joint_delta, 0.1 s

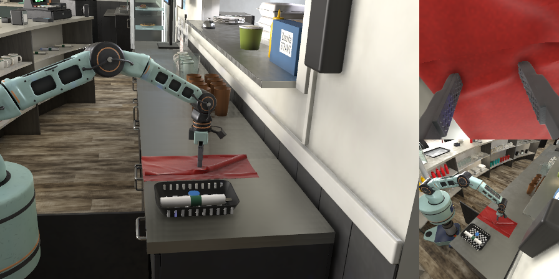R joints 18 65 -11 57 12 60 27, 694 -286 7, 0 0 -100, -83 -56 0, 59. Torso joints 210. Camera -525 -1164 642, 77 53 -34, 58 -81 4

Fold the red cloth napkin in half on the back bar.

R504541500416500540510501
